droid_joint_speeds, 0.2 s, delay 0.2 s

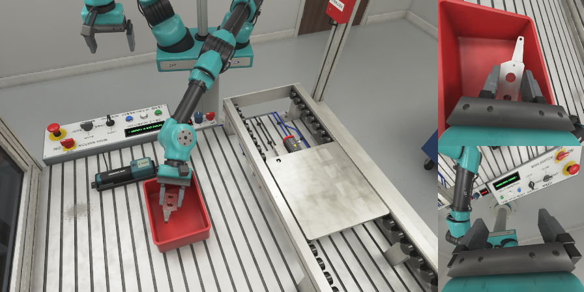R joints -12 26 79 -20 80 16, 636 -280 378, 0 0 -100, 0 -100 0, 94. L joints -23 91 29 -64 20 68, 957 -156 60, 80 -21 -56, -9 -97 22, 41. Camera 1389 -62 816, -64 7 -77, 10 100 1

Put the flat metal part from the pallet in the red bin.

[0.00, 0.00, 0.00, 0.00, 0.00, 0.00, 0.00, 0.00, 0.00, 0.00, 0.00, 0.00, 0.00, 0.42]
